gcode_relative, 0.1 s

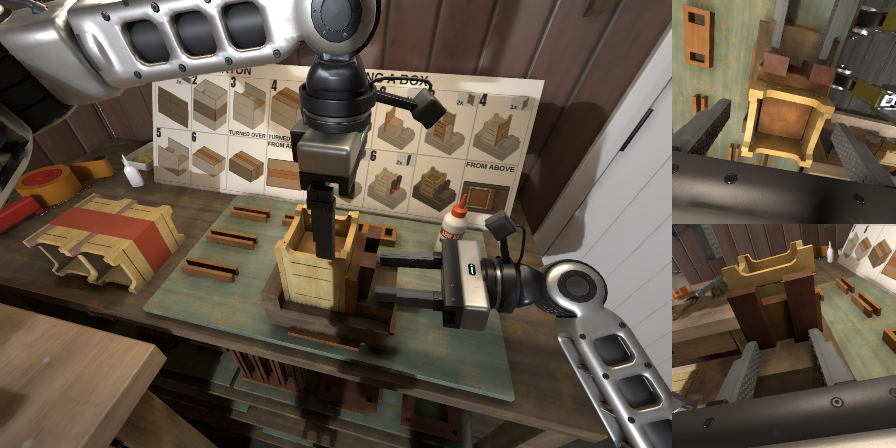R 380 12 105, 0 98 -19, 100 0 0, 50. L 386 84 196, 0 0 -100, -100 -1 0, 104. Base. Head 14 42. Camera 120 20 428, 72 18 -67, 24 -97 0

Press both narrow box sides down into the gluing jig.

T2 G91 G1 X-1.2 Y5.8 Z-4.2
